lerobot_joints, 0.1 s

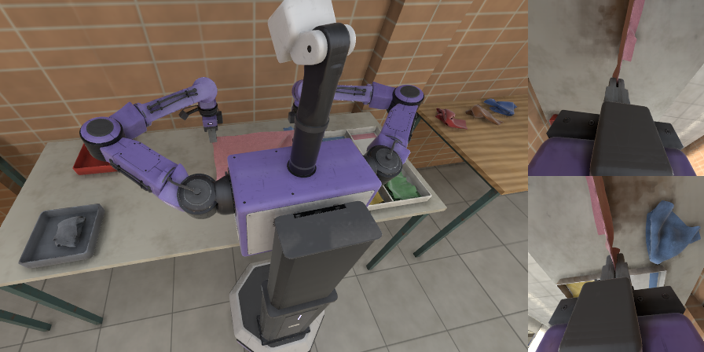R joints 107 49 76 115 -48 -102 8, 446 -158 990, 0 0 -100, 100 -3 0, 6. L joints 113 53 74 113 -43 -106 0, 456 194 1025, 0 0 -100, -100 3 0, 2. Torso joints 755. Base. Camera -306 190 1667, 63 -17 -76, -23 -97 3
{"right_j1.pos": 106.7, "right_j2.pos": 48.9, "right_j3.pos": 76.5, "right_j4.pos": 114.8, "right_j5.pos": -48.3, "right_j6.pos": -102.5, "right_j7.pos": 7.7, "right_grip.pos": 7, "left_j1.pos": 113.2, "left_j2.pos": 53.5, "left_j3.pos": 74.4, "left_j4.pos": 113.4, "left_j5.pos": -42.5, "left_j6.pos": -106.2, "left_j7.pos": -0.4, "left_grip.pos": 2, "t1.pos": 754.6, "forward.pos": 0.0, "left.pos": 0.0, "turn_left.pos": 0.0}

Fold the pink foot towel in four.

{"right_j1.pos": 104.0, "right_j2.pos": 46.8, "right_j3.pos": 76.0, "right_j4.pos": 110.5, "right_j5.pos": -51.4, "right_j6.pos": -100.2, "right_j7.pos": 4.5, "right_grip.pos": 6, "left_j1.pos": 110.4, "left_j2.pos": 51.6, "left_j3.pos": 74.0, "left_j4.pos": 109.9, "left_j5.pos": -45.8, "left_j6.pos": -103.7, "left_j7.pos": -3.1, "left_grip.pos": 3, "t1.pos": 754.6, "forward.pos": 0.2, "left.pos": 0.0, "turn_left.pos": 0.0}
